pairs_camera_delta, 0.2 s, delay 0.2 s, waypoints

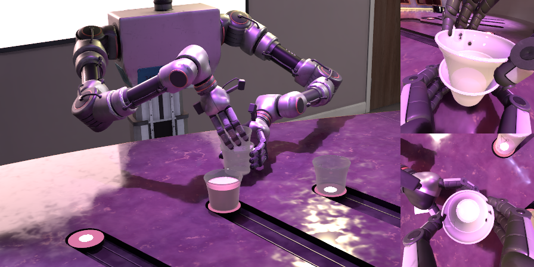R 96 1 1683, 51 81 30, 2 34 -94, 81, tips 0 -50 144, 23 44 147, 0 49 147, -23 44 147. L 109 64 1711, -43 62 -66, -88 -12 47, 73, tips 0 49 145, 23 -45 147, 0 -41 147, -23 -39 146. Camera 673, -5 -94 -33

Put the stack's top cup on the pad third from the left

R: position x=-1 y=-14 z=-5 rotation rx=+0.4 ry=-0.1 rz=-0.7 grip=-14 thumb thumb_x=+0 thumb_y=+6 thumb_z=+0 index index_x=+0 index_y=-5 index_z=+0 middle middle_x=+0 middle_y=-3 middle_z=+0 ring ring_x=+0 ring_y=-5 ring_z=+0 | L: position x=+0 y=-1 z=+0 rotation rx=+0.0 ry=-0.5 rz=-0.2 grip=-16 thumb thumb_x=+0 thumb_y=-8 thumb_z=+0 index index_x=+0 index_y=+3 index_z=+0 middle middle_x=+0 middle_y=+4 middle_z=+0 ring ring_x=+0 ring_y=+5 ring_z=+0
